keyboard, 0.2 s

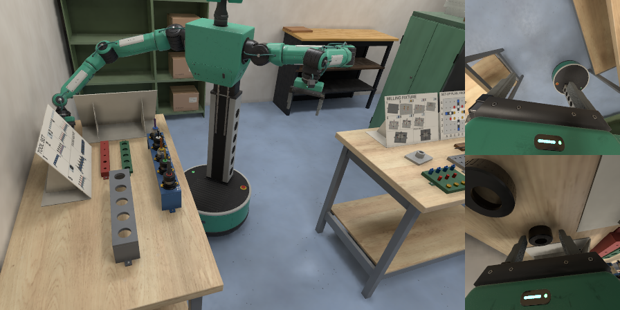R -814 938 1423, 18 86 -47, 94 -1 34, 68. L 341 535 1176, 0 100 0, -93 0 36, 110. Base. Camera 960, 5 56 83, 100 -9 0

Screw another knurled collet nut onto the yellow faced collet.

R> f1 s1
